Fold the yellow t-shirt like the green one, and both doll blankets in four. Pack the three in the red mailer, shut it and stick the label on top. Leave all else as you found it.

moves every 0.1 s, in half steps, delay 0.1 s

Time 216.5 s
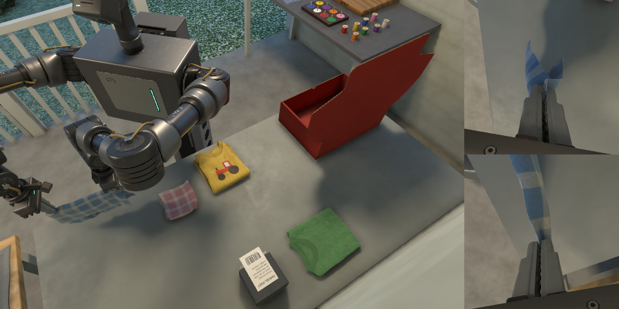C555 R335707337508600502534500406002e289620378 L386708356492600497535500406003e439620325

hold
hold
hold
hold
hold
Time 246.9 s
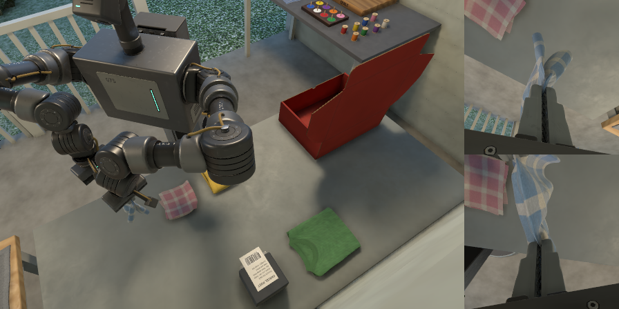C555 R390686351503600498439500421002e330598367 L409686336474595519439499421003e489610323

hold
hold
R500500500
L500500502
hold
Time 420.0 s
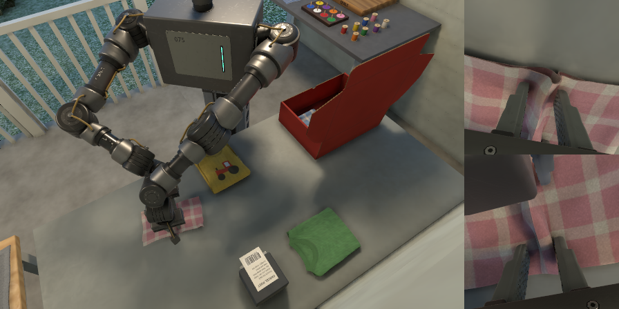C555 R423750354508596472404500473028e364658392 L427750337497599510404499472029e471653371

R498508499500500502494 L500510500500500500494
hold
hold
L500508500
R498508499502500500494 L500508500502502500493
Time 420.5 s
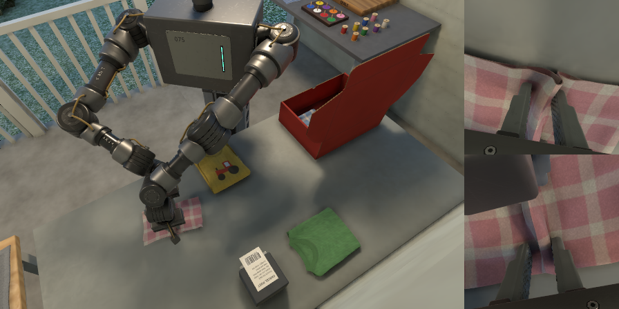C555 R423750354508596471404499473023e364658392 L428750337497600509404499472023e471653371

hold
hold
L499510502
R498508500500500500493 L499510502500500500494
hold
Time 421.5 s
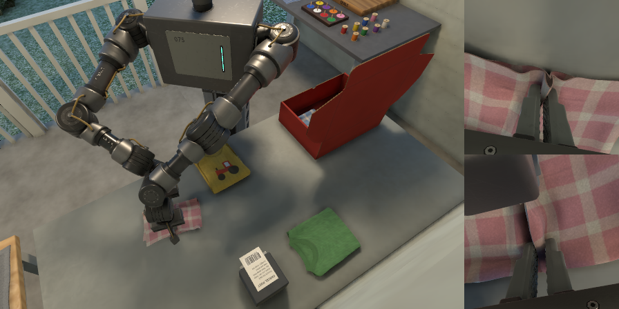C555 R423750354508596472404500473010e364658392 L427750337497599510404500473005e471653371

R500508500500500500500
R500508500500500500495 L502508501502500500495
hold
hold
L502510501
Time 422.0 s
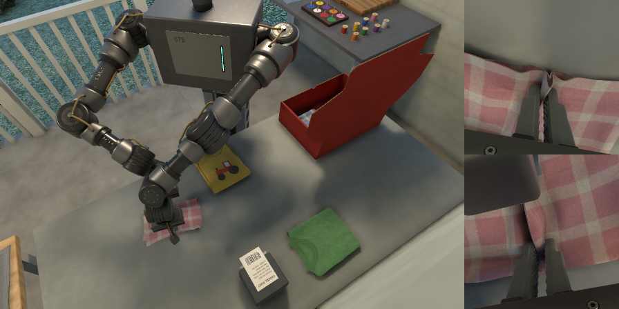C555 R423750354508596472404500473009e364658392 L427750337497599510404500473005e471653371

hold
R500508500
R500506500 L502508501
hold
R500508500
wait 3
R500500500 L502502501
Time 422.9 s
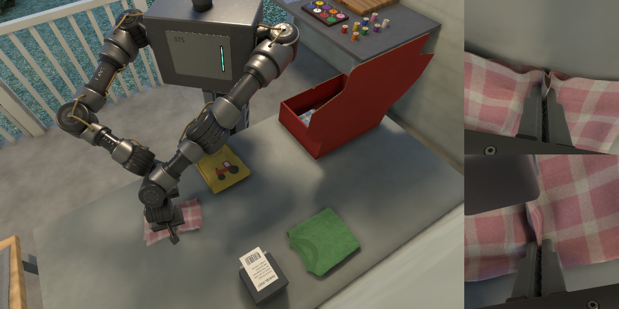C555 R423750354507596472404499473003e364658392 L427750337497599510404500473003e471653371

R500490500 L502492501
R500476498 L502476500
R502464500 L500462500
R502458501 L500456502
R500458502 L500458502
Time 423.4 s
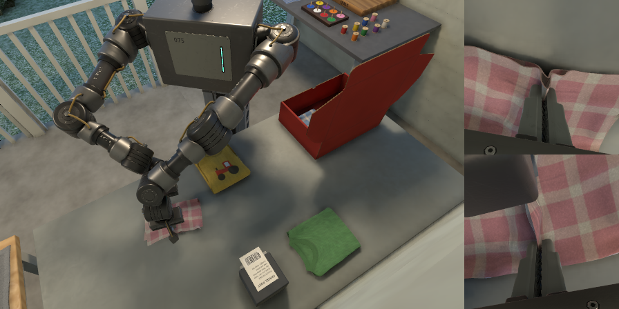C555 R423745354508596472404500473003e363656392 L427745337497599510404500473003e472649369

R500458500500498500500 L500458500500498502500
R502460500 L502460500
R504460501500498500500 L502458501500498500500
R505460505500498500500e501470494 L505460505500496500500
R505460505500496500500e501468494 L506458507
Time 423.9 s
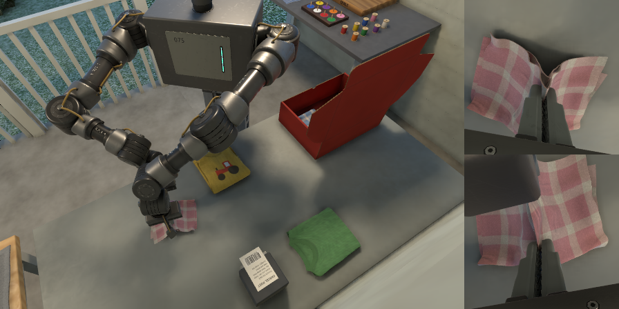C555 R423735354508596472404500472003e362650390 L428735337497599510404500471003e477639364

R505460505e501468494 L508460506
R507460504 L510460506502498500500
R510460506502498500500 L512460506
R510460506500496500500 L510460508500496500500
R510462508 L512462509
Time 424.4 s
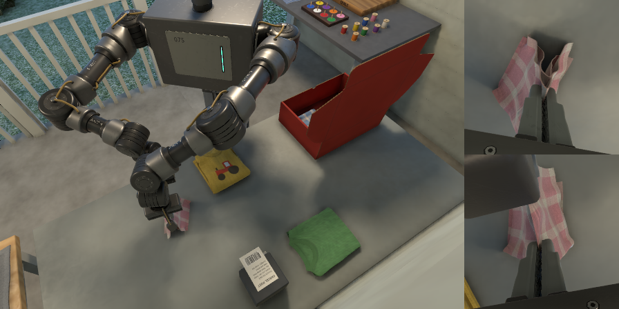C555 R425724355509596472405500470003e362642389 L430724339497599510405500469003e482631360

R508468506500498500500e507468494 L511468510
R506476507e507466494 L508476506500498500500
R503488503 L505488503
hold
hold
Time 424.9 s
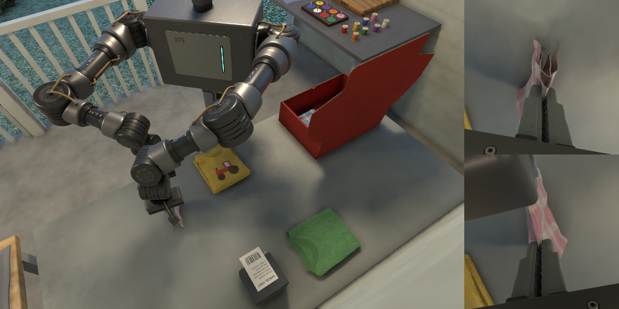C555 R426718357509596472405500468003e363635388 L432718340496600509405500467003e487625357

hold
hold
hold
hold
hold
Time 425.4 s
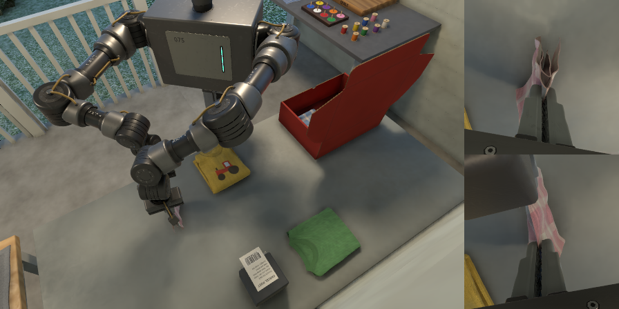C555 R426718356509596473405500468003e363635388 L432718340496599509405500467003e487625357

hold
hold
hold
hold
hold
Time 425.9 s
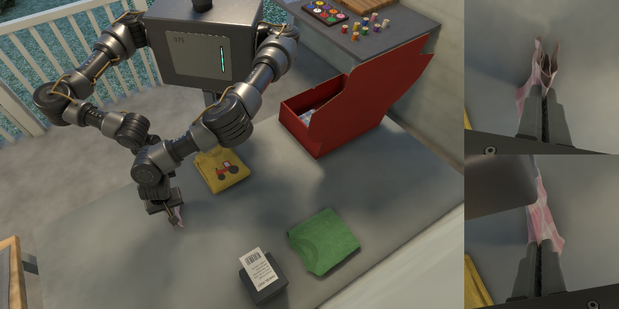C555 R426718356509596473405500468003e363635388 L432718340496599509405500467003e487625357

hold
hold
hold
hold
hold
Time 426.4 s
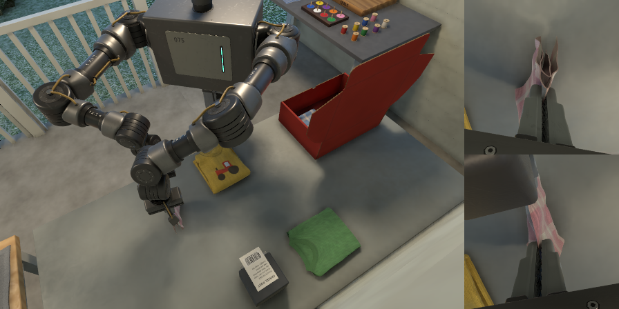C555 R426718356509596473405500468003e363635388 L432719340496599509405500467003e487625357

hold
hold
hold
hold
hold
R502494501500498500500 L502494501
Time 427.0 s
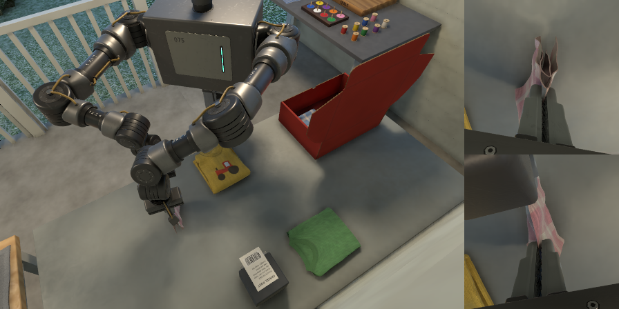C555 R426718356509596473405500468003e363635388 L432719340496599509405500467003e487625357

R505488503500496500500 L505488503500498500500
R507478504500494500500 L509478504500496500500
R508474506499494502500 L512474507500494500500
R510472508499494502500e507472494 L512472509500494500500
R510472508500494500500e507466496 L512472509502494500500e512488497
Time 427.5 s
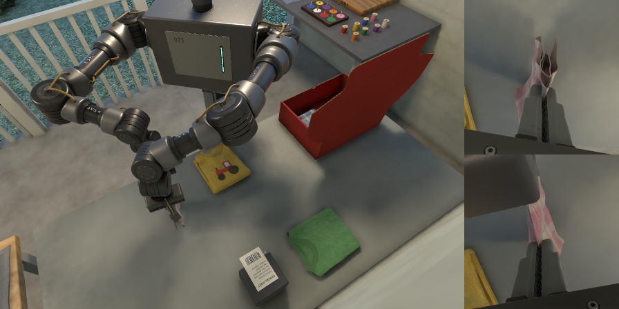C555 R427714357510596472407499465003e363633388 L434714341496600509406500465003e490623356

R510472506500494500500e506462499 L514472507502494500500e521478493
R508474506500494500500e506464499 L512474507500494500500
R510476506500494500500e508468498 L512476506500496500500
R507482504e506484499 L507482504
R504490501500498500500e502494500 L505490503500498500500
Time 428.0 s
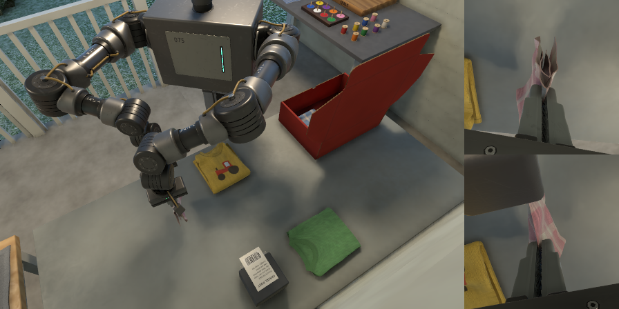C555 R430708359511596473408499460003e365624387 L437708343496599509408500461003e495618355

R500498500
hold
hold
hold
hold
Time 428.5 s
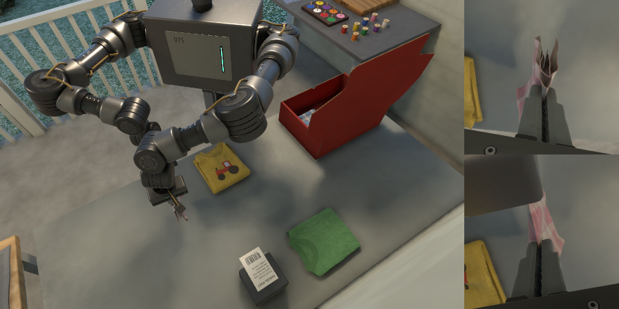C555 R430707359511596473409499459003e365623387 L437707343496599509408500460003e496617354

hold
hold
hold
hold
hold
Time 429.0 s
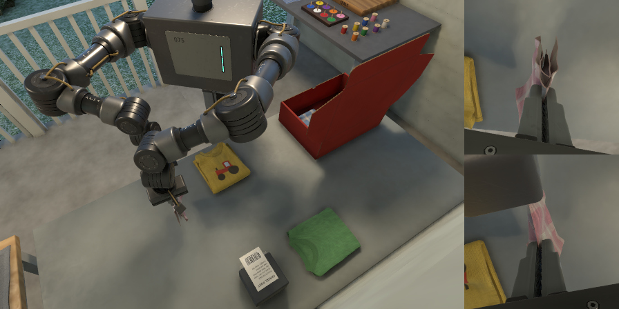C555 R430707359511596473409499460003e365623387 L437707343496599509408500460003e496617354

hold
R505494505500496500500 L505494505500496500500
R511486510500494500500 L512486509500494500500
R518476514500490500500 L522474515500490500500
R524470517500488500500 L529468520500488500500
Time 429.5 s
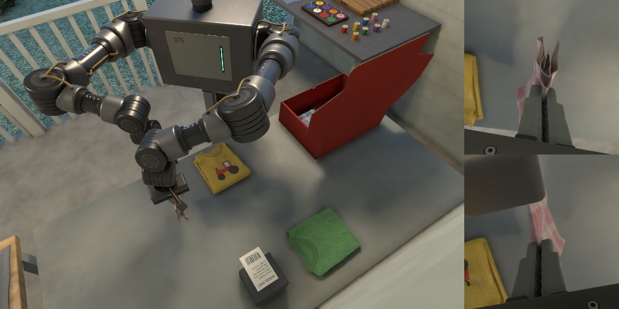C555 R431705360512596473410499457003e366623387 L438706344496599509409500458003e497616354

R527466518500486500500 L534466523500484500500
R525466521500486500500 L534466523500484500500
R525466519500486500500 L532466523502486500500
R525468519500486500500 L532466523502486500500e538470497
R525466519500484500500e517456502 L532466523502486500500e537458502
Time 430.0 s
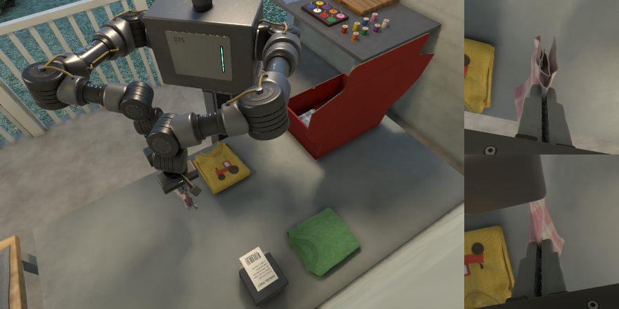C555 R437697365515595474415499447003e368617386 L446697350494599508415500447003e508612352

R525466519500484500500e519444504 L532466523500484500500e538460504
R525466519500486500500e517452504 L533466525500486500500
R525466519502486500500e517462504 L533466525500486500500
R525466519502486500500e513472503 L532468523502486500500
R524468517500486500500e515474503 L532468523502486500500
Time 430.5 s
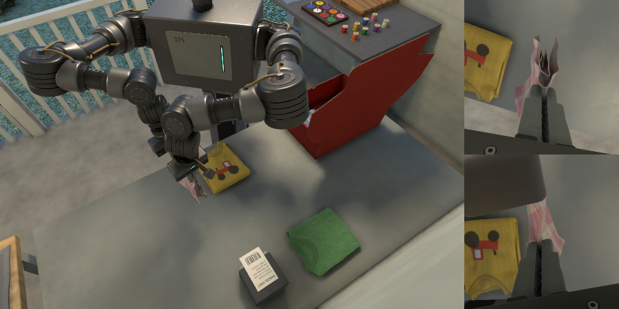C555 R444689369518596477423499436003e373606387 L455689356493599507423499437003e518603352

R524468517500486500500 L530466524502486500500
R527466518500484500500 L530466524500484500500e533468509
R527466518500484500500 L532464523500484500500e530454516
R525468519500486500500 L532468523500486498500e530458516
R520472516500488500500 L525472521502490500500e527470512
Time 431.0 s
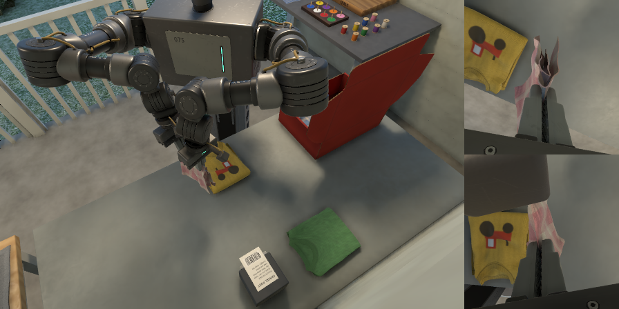C555 R450681374521595479431499427003e376600388 L462681361492599506431499427003e527596354

R515480511500492500500 L518480516502492500500e520486506
R507488504
R502496501502498500500 L504498501
hold
hold
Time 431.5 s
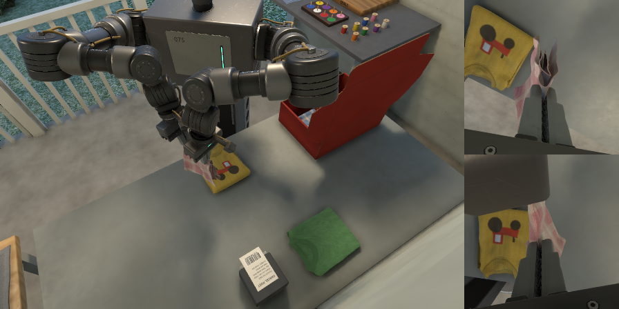C555 R453677376522596481435500424003e378596388 L466677364492599507435500424003e531592355

hold
R500500500
hold
B494500500
B483500500
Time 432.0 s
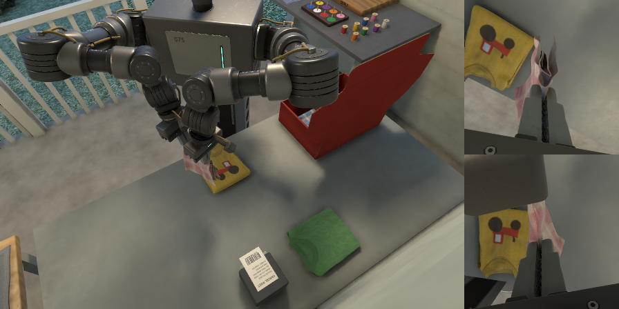C555 R453677375522596481435500424003e378596388 L466677364492599507435500424003e531592355

R501498504498500500500 B468500500
B455500500
B445500500
B440500500
B438500500
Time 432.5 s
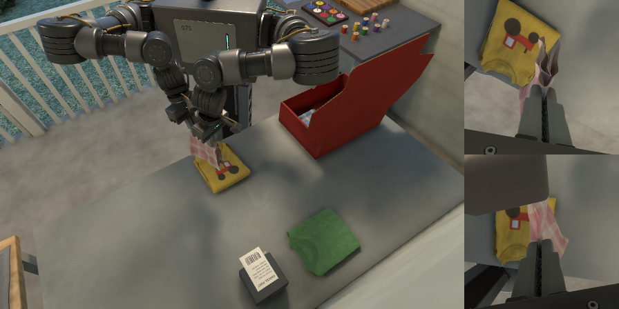C555 R458677396522596480435499424003e383596406 L471677384492599507435500424003e536592373

B440500500
B446500500
B454500500
B466500500
B480500500
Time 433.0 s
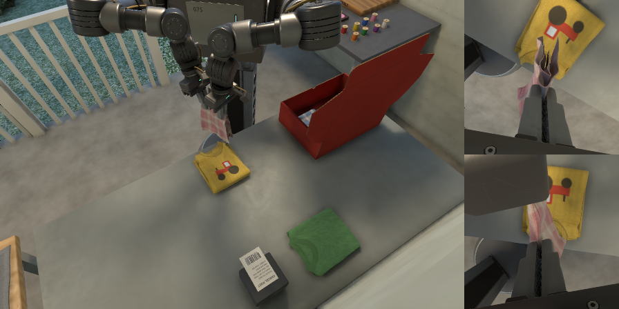C555 R465677424522595480435499424003e390596434 L478677412492599506435500424003e543592401

B493500501
B500500506
B501500515
L500500500 B500500524
L504496507498498500500 B500500533
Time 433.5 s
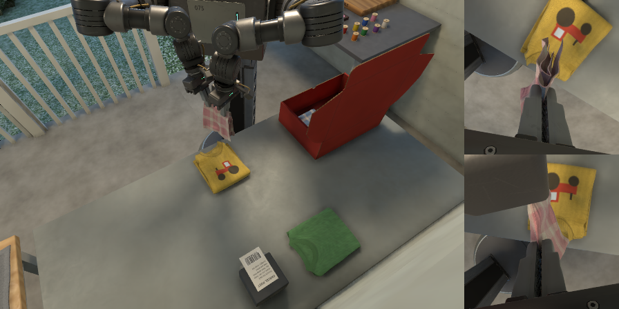C555 R468678425523596481437500422003e393596438 L481678414492599507437501423003e546592407

R506498507 L506496507 B500500540
B500500548
B500500554
B500500561
B500500567
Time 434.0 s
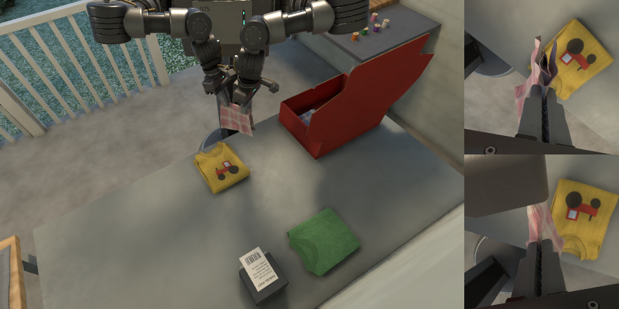C555 R485677425526595485451499413003e408596425 L500677416491599505451500413003e564592418

R503498503 L503498503 B500500571
R503498503 B500500577
B500500581
L502500500 B500500584
B500500584
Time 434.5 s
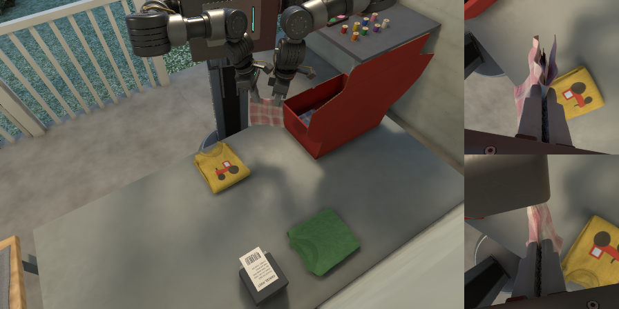C555 R513677429529595493477499403003e437596409 L530677425490599502477500403003e589592444

B500500585
B500500587
B500500584
B500500583
B500500581
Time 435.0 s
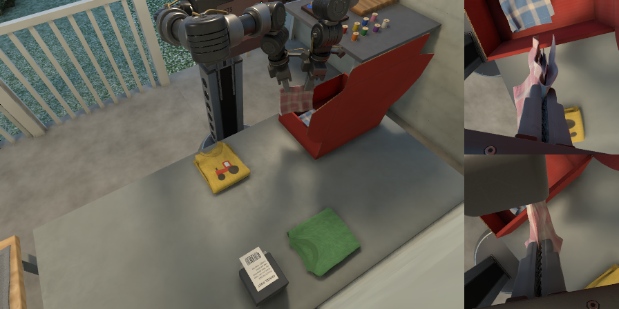C555 R541677443530596502508499400003e476596400 L559677444490599499508500400003e610592481

B500500577
B500500573
B500500568
B500500563
L498500499 B500500557
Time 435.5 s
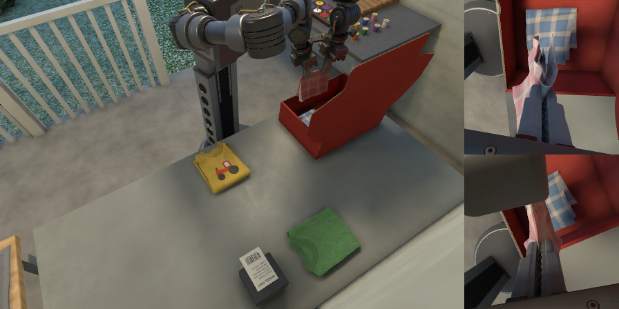C555 R561677462528596509534499406003e511596403 L578677468491599496534500406003e617592517

B500500550
R498500499 B500500542
B500500534
B500500526
L497498497 B500500518
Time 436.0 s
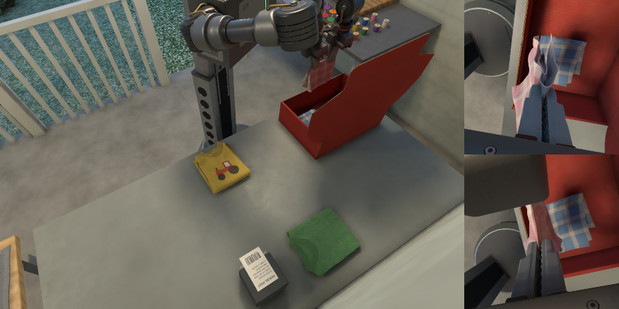C555 R570677475526596514549499413003e531596410 L586677484491599495549500413003e617592541

R497500497 B500500509
hold
L500500498
R500498500
hold
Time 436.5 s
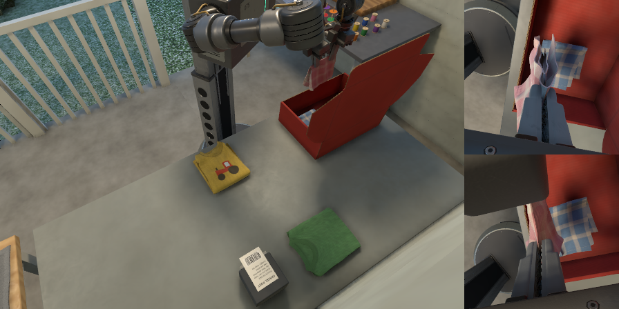C555 R571677477526595515551499414003e535597411 L587677486492599495551500414003e616592545

hold
hold
hold
hold
hold
hold
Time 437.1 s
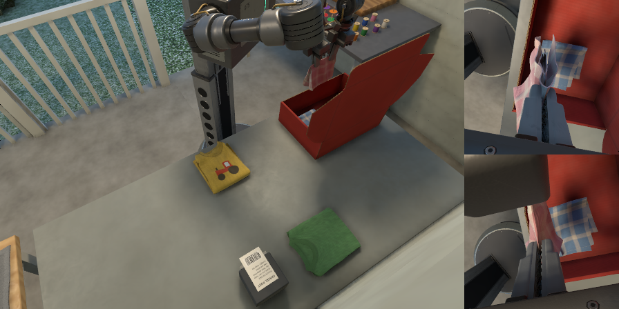C555 R571677477526595515551499414003e535596411 L587677486492599495551500414003e616592545

hold
R512502497498500499500 L512502497498500499500
R523506493 L523506493
R538512487493500497500 L539512489495500497500
R549518482493500496500 L550518484493500496500
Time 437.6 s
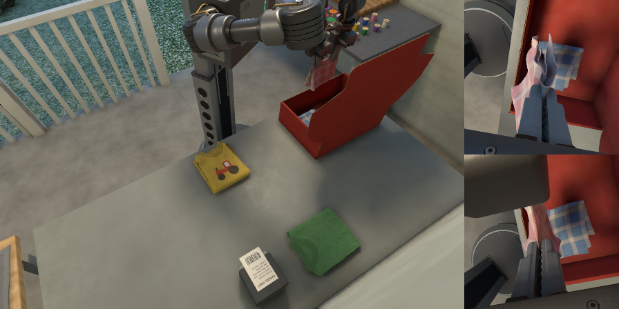C555 R574678476527595513551498414003e536597412 L590678485492599493551498414003e617593545

R553520481490500494500 L554520483490498494500
R553522481490500494500 L553522481490498494500
R551522480490500494500 L551522480490500494500
R548522478491500496500 L551524480490500494500
R546524479491500496500 L549526480490500494500
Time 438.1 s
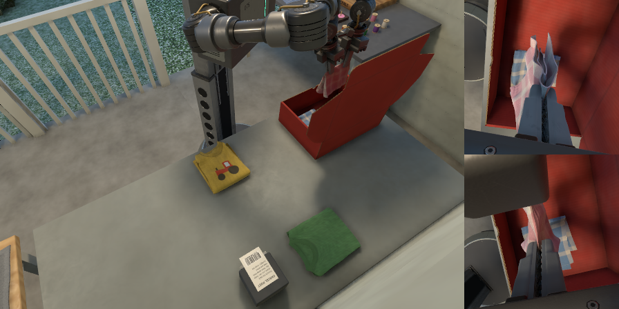C555 R587683472531595506551489415003e539601415 L602683480496599486550490414003e619598547

R546526479490500494500 L546526479490500494500
R544528479492498494500 L543526480490500494500e507518503
R542528476492500494500 L542528478490498494500
R539528474490500494500e511514514 L540528476490498494500
R540530476490500494500e512514518 L540532476490500494500
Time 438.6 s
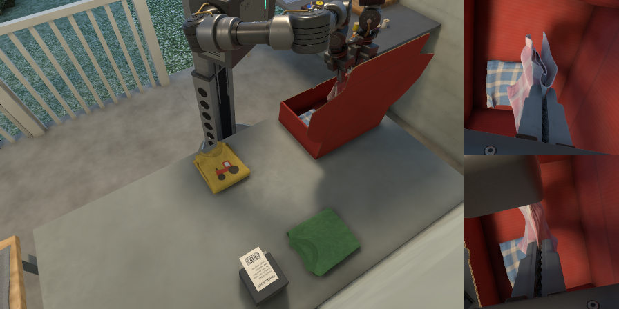C555 R599690466534594499550481416003e543606418 L614690475501598479550481416003e621603548

R540532478490500494500 L540532478490500494500
R538536477490500494500 L540536478490500494500
R536538477490500494500 L538538477490500494500
R535538475490500494500 L535540475490500494500
R533540474492500494500 L535540475490498494500
